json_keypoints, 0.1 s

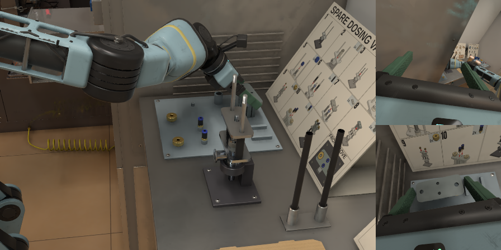R 714 -185 67, 69 -7 -72, -10 -99 0, 110. L 332 211 547, 70 -70 -14, -70 -71 7, 110. Base. Camera 210 -1063 646, 30 77 -56, 93 -35 2
{"right": {"points": [630.4, -175.7, 152.6, 720.3, -119.9, 66.5, 706.7, -249.2, 66.6]}, "left": {"points": [247.9, 295.1, 563.1, 286.9, 164.9, 550.8, 377.5, 257.7, 542.2]}, "base": [0.0, 0.0, 0.000]}

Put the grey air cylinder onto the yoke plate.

{"right": {"points": [630.6, -175.3, 149.7, 720.5, -119.4, 63.6, 707.0, -248.7, 63.8]}, "left": {"points": [247.8, 295.2, 563.1, 286.9, 165.0, 550.9, 377.4, 257.9, 542.2]}, "base": [0.0, 0.1, 0.000]}
